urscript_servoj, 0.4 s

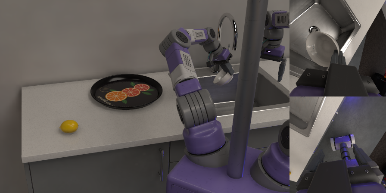R joints -41 35 -8 85 -13 72 39, 427 51 285, 0 0 -100, 0 -100 0, 94. L joints 38 54 43 64 -25 54 -18, 636 265 162, 35 -46 -81, -27 -88 39, 4. Torso joints 324. Camera -1085 -285 984, 76 45 -48, 51 -86 0
servoj([-0.7139, 0.6098, -0.1354, 1.4908, -0.2224, 1.2530, 0.6869]) # right
rq_move(0) # right
servoj([0.6670, 0.9430, 0.7527, 1.1152, -0.4286, 0.9339, -0.3158]) # left
rq_move(243) # left
set_torso([0.324])

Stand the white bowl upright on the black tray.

servoj([-0.7140, 0.6086, -0.1354, 1.4922, -0.2222, 1.2523, 0.6870]) # right
servoj([0.5595, 0.8872, 0.6125, 1.1401, -0.5840, 0.9673, -0.2851]) # left
rq_move(254) # left
